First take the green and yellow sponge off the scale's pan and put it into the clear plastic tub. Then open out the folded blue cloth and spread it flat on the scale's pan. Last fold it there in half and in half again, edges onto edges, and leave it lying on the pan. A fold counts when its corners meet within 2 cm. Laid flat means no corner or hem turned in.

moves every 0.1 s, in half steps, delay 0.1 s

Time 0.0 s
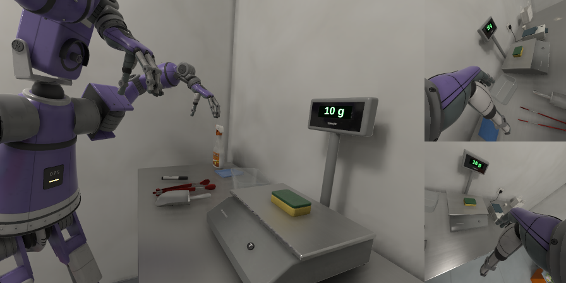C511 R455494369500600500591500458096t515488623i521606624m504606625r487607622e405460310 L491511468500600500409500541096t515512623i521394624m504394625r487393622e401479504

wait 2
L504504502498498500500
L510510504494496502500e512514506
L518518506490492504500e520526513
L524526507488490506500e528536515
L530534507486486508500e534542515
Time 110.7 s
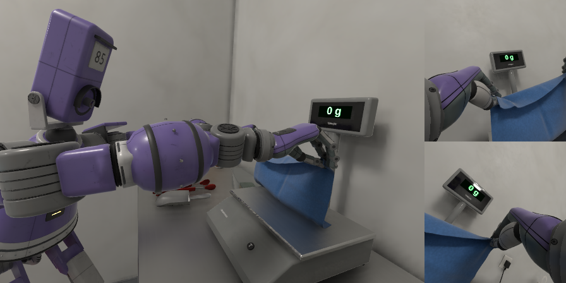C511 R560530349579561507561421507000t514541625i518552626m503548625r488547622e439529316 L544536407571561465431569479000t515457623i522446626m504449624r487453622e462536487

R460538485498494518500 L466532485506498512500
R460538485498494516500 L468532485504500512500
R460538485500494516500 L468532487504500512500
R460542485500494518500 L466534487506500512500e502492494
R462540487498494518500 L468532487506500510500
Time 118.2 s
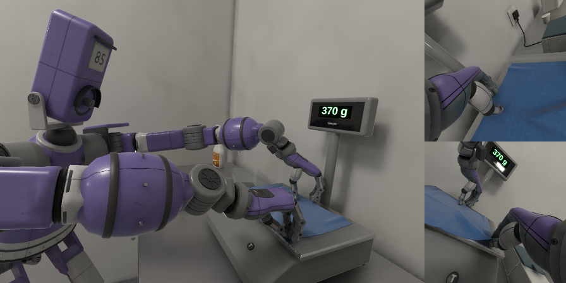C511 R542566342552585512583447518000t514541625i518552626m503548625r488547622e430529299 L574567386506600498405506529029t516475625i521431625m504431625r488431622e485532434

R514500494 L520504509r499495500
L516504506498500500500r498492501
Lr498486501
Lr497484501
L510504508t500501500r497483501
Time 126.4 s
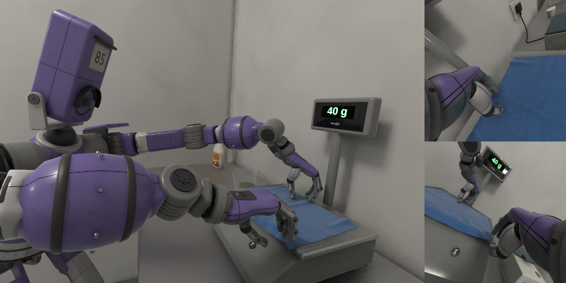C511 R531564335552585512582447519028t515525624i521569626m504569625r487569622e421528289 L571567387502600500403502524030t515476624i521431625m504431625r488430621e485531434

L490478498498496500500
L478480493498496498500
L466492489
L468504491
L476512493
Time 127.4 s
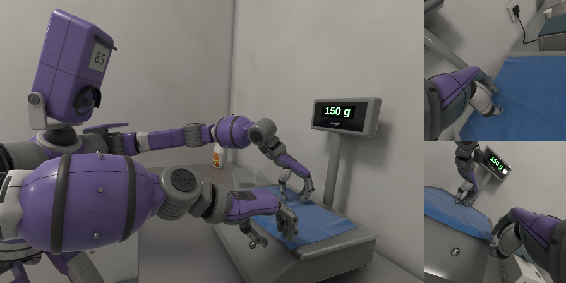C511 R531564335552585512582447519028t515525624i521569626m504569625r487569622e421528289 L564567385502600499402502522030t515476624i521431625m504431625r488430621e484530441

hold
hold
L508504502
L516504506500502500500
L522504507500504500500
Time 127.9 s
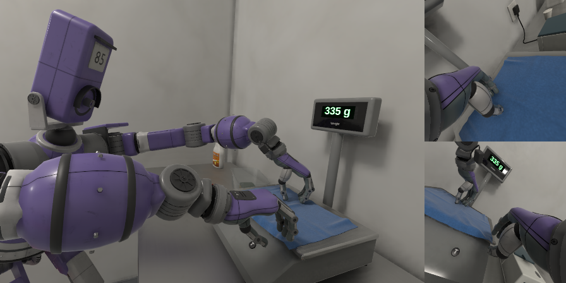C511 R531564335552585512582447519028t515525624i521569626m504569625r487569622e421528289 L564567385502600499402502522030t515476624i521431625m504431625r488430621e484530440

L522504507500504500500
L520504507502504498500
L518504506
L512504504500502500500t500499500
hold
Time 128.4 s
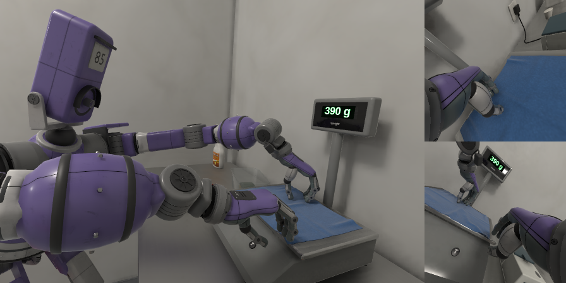C511 R531564335552585512582447519028t515525624i521569626m504569625r487569622e421528289 L569567386502600500403502525030t515476624i521431625m504431625r488430621e485531437

hold
hold
R506500502500500502500t500501500i500498499r500499500 L502484500t500502500i500497500m500497500r500498500
R510498504500500506500t501507499i500495499m500498499 L500464502
R512496508498502508500t500501500i500498500m500499500 L486458504500494496500i500498500m500498500
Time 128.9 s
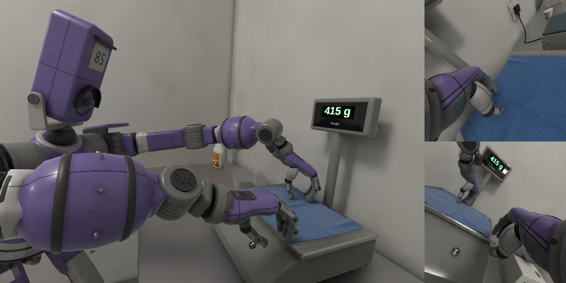C511 R532564335551585512583447519028t515525624i521568625m504569625r487569622e422528289 L570566387501600500403501525031t515476624i521430625m504430625r488430621e485531436

R512496506498502508500t501507499i500496500m500497500 L466464509500486494500e491474546
R514496508498502508500t500497501i500502501m500500501 L444470517498478490500
R516494508498502508500 L425478520498470488500
R518494508498502510500m500501500 L415482522498466488500
R520492509498502510500i500501500e521478537 L413484522500466488500
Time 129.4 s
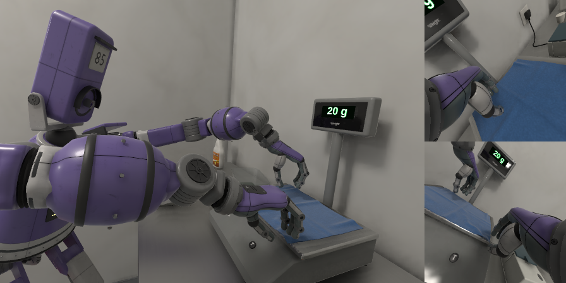C511 R535563337545589510587454519023t515528624i521566626m504567626r487568622e426522296 L559557390509600500401509510034t515478624i521428625m504428625r488428621e482525449

R520494509498502510500e523484537 L407494522500466488500
R518494508498502510500e519494531 L403508520500466488500
R514498506498502508500 L404520518502468490500
R512496506498500506500 L408526516504470490500
R510498506500500506500 L426524512504476492500
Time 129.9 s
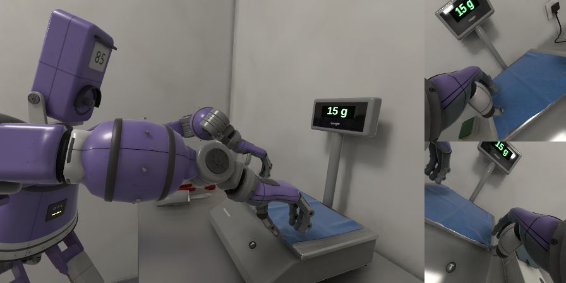C511 R539562340537593507591462518026t515526624i521567626m504567625r487568622e431519304 L535557395521598504404521480034t515478624i521428625m504428625r488428621e477523460

R510498504500502506500 L448518509502482496500e500494496
L472512505e500496496
L490504502
R500498500
hold
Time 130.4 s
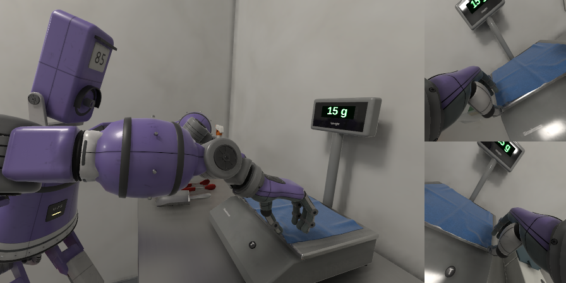C511 R541561341533594507592466518026t515526624i521567626m504567625r487568622e433520307 L523561397525597508409526468034t515478624i521428625m504428625r488428621e477524460

hold
R502506502 L502508500
R506514502 L504514502
R508518502 L504518504
R506518504 L504518506
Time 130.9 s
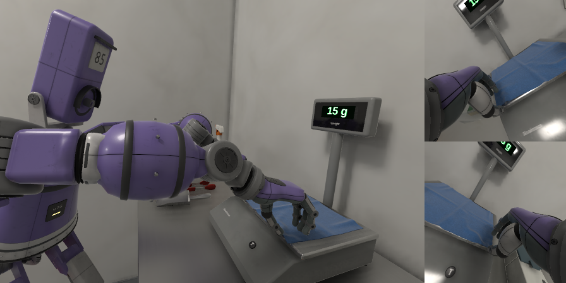C511 R542563341534594507592466518026t515526624i521567626m504567625r487568622e433521307 L524563397524597508409526468034t515478624i521428625m504428625r488428621e477524460

R504516502 L504516504
R502514500 L502514502
R502514500 L502514502
R500514500 L500514502
R500514500 L500514500
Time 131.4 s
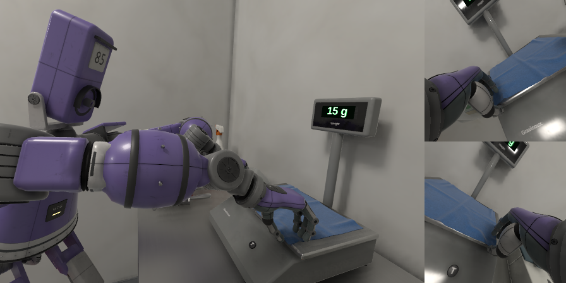C511 R543567341534594507592466518026t515526624i521567626m504567625r487568622e434523308 L524567398524597508409526468034t515478624i521428625m504428625r488428621e478526461

R500512498 L500512500
R500508500 L500508500
R500504500
hold
hold
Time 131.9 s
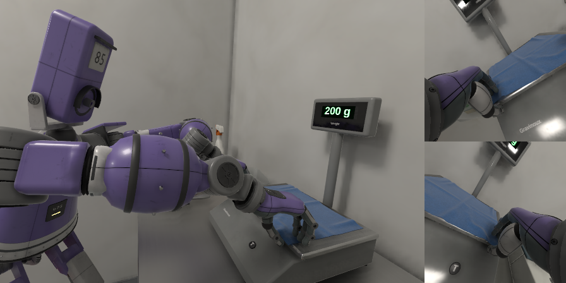C511 R543569341534594507592466518026t515526624i521567626m504567625r487568622e435524308 L524569398524597508409526468034t515478624i521428625m504428625r488428621e478527461

hold
hold
hold
R500502500
hold
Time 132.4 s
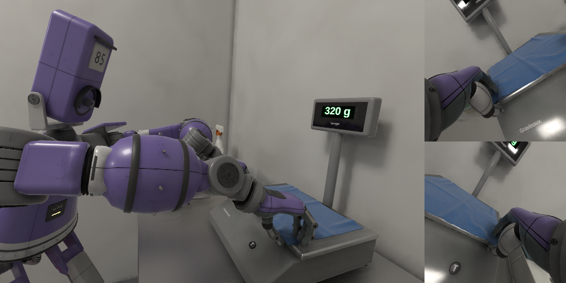C511 R543569341534594507592466518026t515526624i521567626m504568625r487568622e435524308 L524569398524597508409526468035t515478624i521428625m504428625r488428621e478527461

hold
Rt500505500i500494500m500495500r500495500 Lt500494500i500505500m500505500r500505500
R498502500 L498500498
R496500500t500505500i500494500m500495500r500494500 L496500498t500494500i500505500
R494500498t500504500i500493500m500494500r500494500 L494500498t500495500i500505500m500505500r500505500
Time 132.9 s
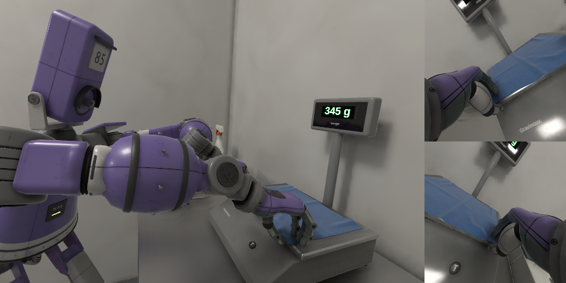C511 R542569341534594507592465518018t515530624i521562626m504565625r487564622e434524307 L524569398524597508409526468026t515473625i521433625m504432625r488432621e478527461

R496500498t500504500i500493500m500495500r500494500 L496500498t500496500i500505500m500505500
R496500500t499504500i500492499m500494500r500494500 L496500498t500496500i500505500r500505500
R494500500t499504500i500492499m500494500r500494500 L494500498t500496500i500506500m500505500r500505500
R494500500t500505500i500492499m500494500r500494500 L494500498t500495500i500506500m500505500r500505500
R494500500t500505500i500494499m500494500r500494500 L494500498t500495500i500506500m500505500r500505500
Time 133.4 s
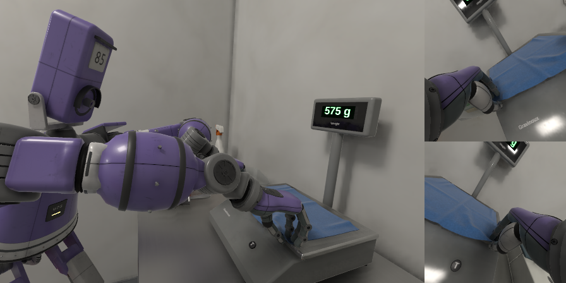C511 R541568341534594507592465518004t515536624i521553626m504557626r487555622e433523306 L522568398524597508409526468013t515467625i521439626m504438625r488439621e478527461

R496500498t500505500i500494499m500494500r500494500 L496500498t499495500i500507500m500505500r500505500
Rt500506499m500494499r500495499 L496500498t499495500i500507500m500505500r500505500
R498502500t500508499m500494499 L494500498t500495500i500508499m500505500r500505500
Rt501508498i499495498m500498499 L494500498t500495500i500509498m500505500r500505500
Rt502517495i499491497m501497498 Lt500494500m500505500r500505500
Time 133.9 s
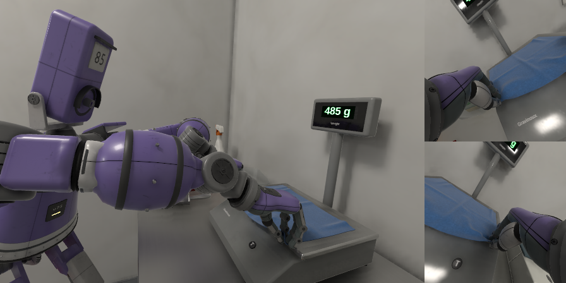C511 R540568341534594507592466518000t514537626i521550625m504550626r487547621e433522306 L521568397524597508409526468000t515460625i521448626m504445625r488447622e478527460

Rt503525490i498487494m501494496 L500500500t500494500m500505500r500505500
Rt504527489i498486494m501493496 L500500500t501493499m500506500r500504500
Lm500506499
Lt502486496i499506498m500503498
Lt502478492i498511495m501503497
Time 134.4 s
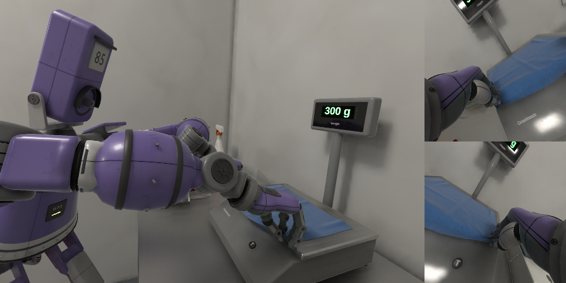C511 R540568341534594507592466518000t514540625i524547625m504551625r487547621e433522305 L520568397524597508409526468000t514458626i522449626m504451626r487453622e478527460

Ri495490495 Lt503472489i497515493m501505496
hold
hold
Lt505475490
hold
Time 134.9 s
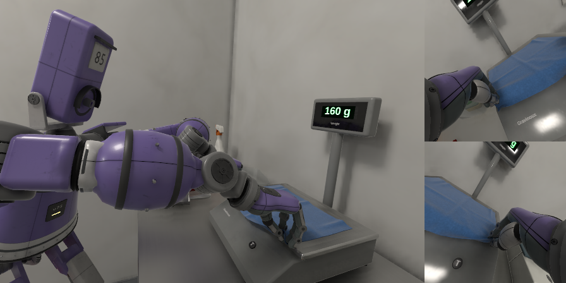C511 R540568341534594507592466518000t514541625i525547625m504551626r487547621e433522305 L521568397524597508409526468000t512455625i517447626m504449625r487453622e478527460

hold
hold
hold
hold
hold
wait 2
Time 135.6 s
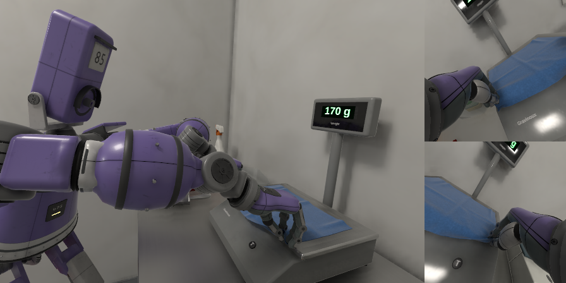C511 R540568341534594507592466518000t515542625i525547625m504551626r487547621e433522306 L521568397524597508409526468000t512455625i517447626m504449625r487453622e478527460

hold
hold
hold
hold
hold
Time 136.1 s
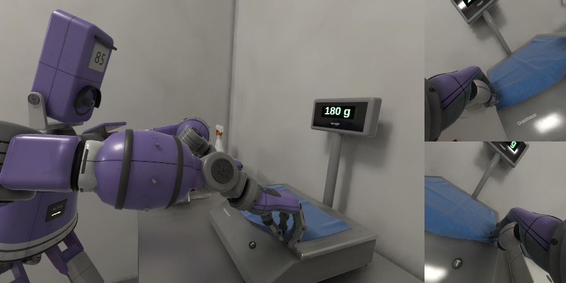C511 R540568341534594507592466518000t515542625i525547625m504551626r487547621e433522305 L521568397524597508409526468000t512455625i517447626m504449625r487453622e478527460

hold
hold
hold
hold
hold
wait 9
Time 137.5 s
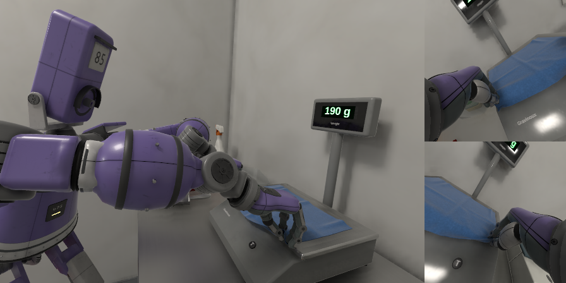C511 R540568341534594507592466518000t515542625i525547625m504551626r487547621e433522305 L521568397524597508409526468000t512455625i517447626m504449625r487453622e478527460

hold
hold
hold
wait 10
L498490498502502494500t505480492i503515495m500503498r500497500
L494480498504506488500t503499499i503502499m500491501r499488501e496486502
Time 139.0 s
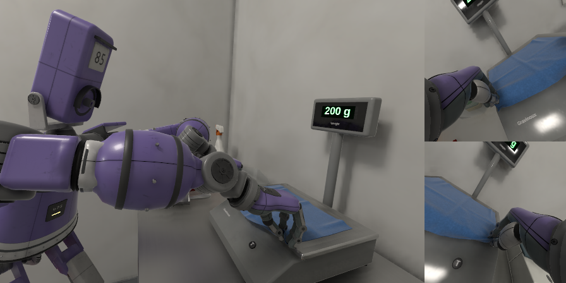C511 R540568341534594507592466518000t515542625i525547625m504551626r487547621e433522305 L521568397524597508409526468000t512455625i517447626m504449625r487453622e478527460

L488480496504510482500t502518501i501483500m500483501r499479501
L484488496505512478500t502525500i501477499m500479500r499477500
L482498494507514474500t502524500i500479500m500486499r501485499
L482504494507514470500t500516499i501488499m500489499r501490499
L482508492507514472500r501494500
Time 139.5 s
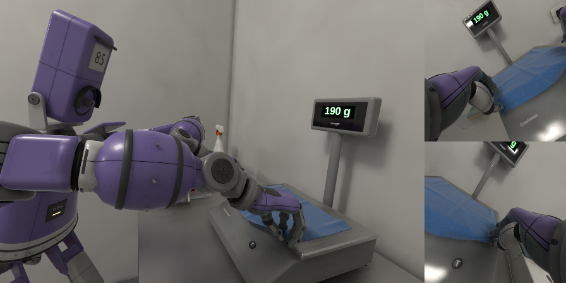C511 R540568341534594507592466518000t515542625i525547625m504551625r487547621e433522305 L518564396541591510412542478032t515475625i521428626m504429625r487429622e477525461

L482510494505514476500
L484510494505512480500
L490508496502506486500
L496504498502504492500
hold
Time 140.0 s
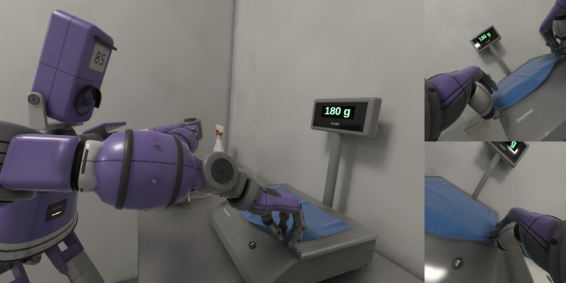C511 R540568341534594507592466518000t515542625i525547625m504551626r487547621e433522305 L514565394560579508421561489045t515483624i521423625m504423625r488423622e478528460

L500500500500500500500
hold
hold
hold
hold
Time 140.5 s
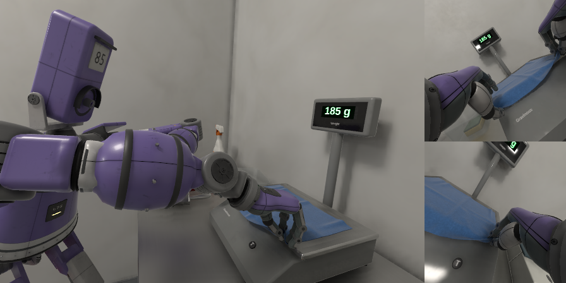C511 R540568341534594507592466518000t515542625i525547625m504551626r487547621e433522305 L514565394561579508422562490045t515483624i521423625m504423625r488423622e478528460

hold
hold
hold
hold
hold
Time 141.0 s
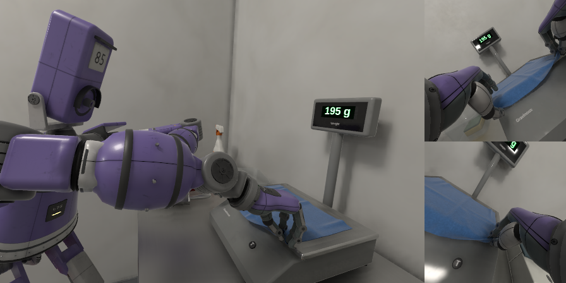C511 R540568341534594507592466518000t515542625i525547625m504551626r487547621e433522305 L514565394561579508422562490045t515483624i521423625m504423625r488423622e478528460

hold
hold
hold
hold
hold
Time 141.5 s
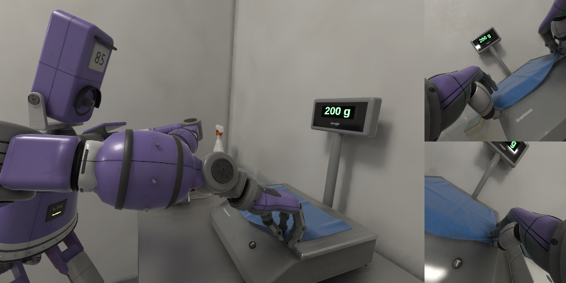C511 R540568341534594507592466518000t515542625i525547625m504551626r487547621e433522305 L514565394561579508422562490045t515483624i521423625m504423625r488423622e478528460

hold
hold
hold
hold
hold
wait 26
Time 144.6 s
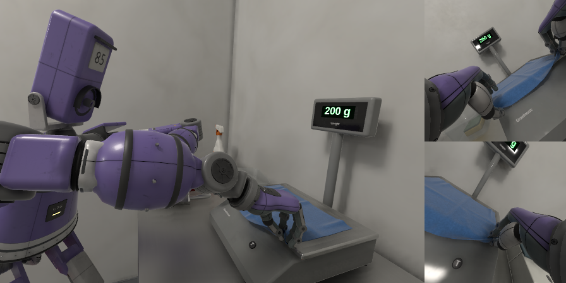C511 R540568341534594507592466518000t515542625i525547625m504551626r487547621e433522305 L514565394561579508422562490045t515483624i521423625m504423625r488423622e478528460

hold
hold
hold
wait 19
L502510500e500496496
L504522502
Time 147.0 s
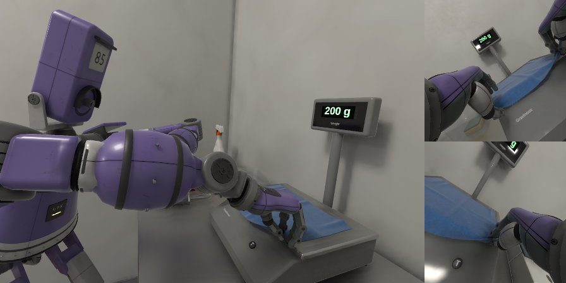C511 R540568341534594507592466518000t515542625i525547625m504551626r487547621e433522305 L514566394561579508422562490045t515483624i521423625m504423625r488423622e478528460

L504526502
L506526502
L508520502
L512512502
L516502504
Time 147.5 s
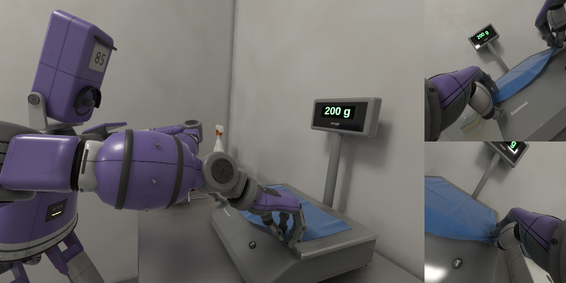C511 R540568341534594507592466518000t515542625i525547625m504551625r487547621e433522305 L516571394561579508422562490045t515483624i521423625m504423625r488423622e479530460

L518494506
L518490506
L518488504
L516490502
L516490502
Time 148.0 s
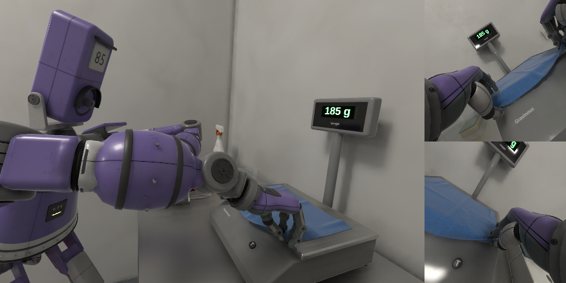C511 R540568341534594507592466518000t515542625i525547625m504551625r487547621e433522305 L520570396561579508422562490045t515483624i521423625m504423625r488423622e478530463

L516492504
L514492504
L508494502
hold
hold
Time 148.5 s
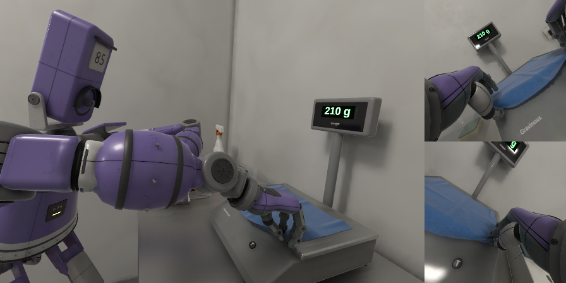C511 R540568341534594507592466518000t515542625i525547625m504551625r487547621e433522305 L524568397561579508422562490045t515483624i521423625m504423625r488423622e477530464

hold
hold
hold
hold
hold
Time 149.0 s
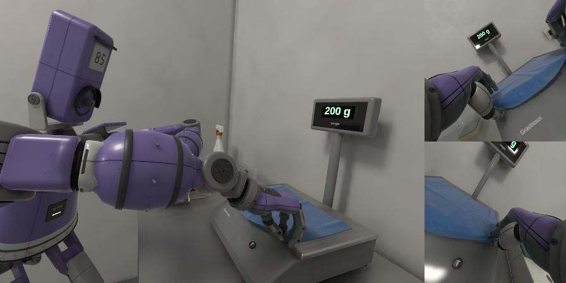C511 R540568341534594507592466518000t515542625i526547625m504551625r487547621e433522305 L524568397561579508422562490045t515483624i521423625m504423625r488423622e477530464

hold
hold
hold
hold
hold
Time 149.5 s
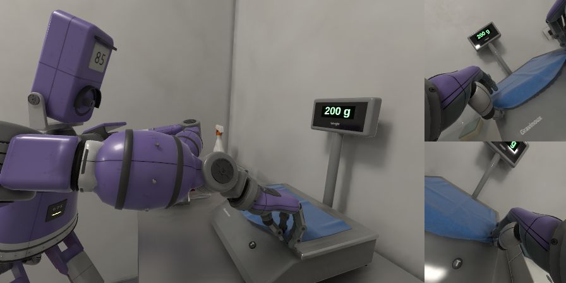C511 R540568341534594507592466518000t515542625i526547625m504551626r487547621e433522305 L523568397561579508422562490045t515483624i521423625m504423625r488423622e477530464

hold
hold
hold
hold
hold
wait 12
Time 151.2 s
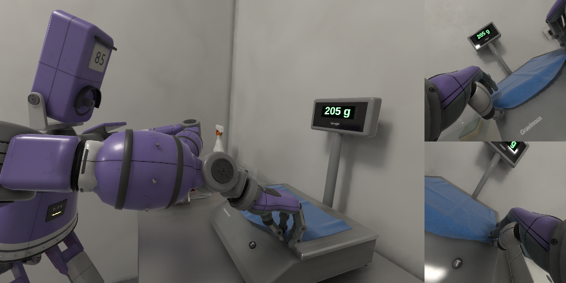C511 R540568341534594507592466518000t515542625i526547625m504551626r487547621e433522305 L523568397561579508422562490045t515483624i521423625m504423625r488423622e477530464

Lt500498500r500501500
L500502500t500493500i500506500m500506500r500507500
L498502500t500487500i500511500m500511500r500512500
L496504500t500488500i500511500m500512500r500512500
L496504498t500499500i499500500m500501500r500504500
